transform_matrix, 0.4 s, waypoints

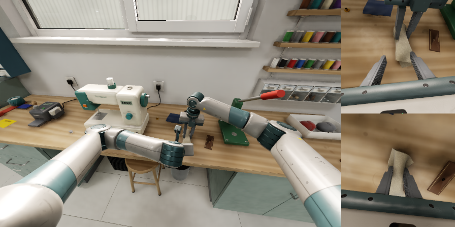R 653 -35 29, 0 7 -100, 0 -100 -7, 28. L 548 -5 62, 69 -14 -71, -1 -98 18, 67. Base. Camera 143 11 588, 79 9 -61, 11 -99 0
right matrix: 1.000 0.002 0.002 0.653 0.001 -0.997 0.073 -0.035 0.002 -0.073 -0.997 0.029; gripper: 0.028
left matrix: 0.726 -0.008 0.688 0.548 0.119 -0.983 -0.137 -0.005 0.677 0.182 -0.713 0.062; gripper: 0.067
base: 0.000 0.000 0.000

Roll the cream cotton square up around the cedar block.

right matrix: 1.000 0.004 -0.003 0.652 0.005 -0.806 0.592 -0.046 0.000 -0.592 -0.806 0.043; gripper: 0.025
left matrix: 0.884 -0.003 0.467 0.566 0.203 -0.898 -0.390 0.011 0.420 0.440 -0.794 0.076; gripper: 0.059
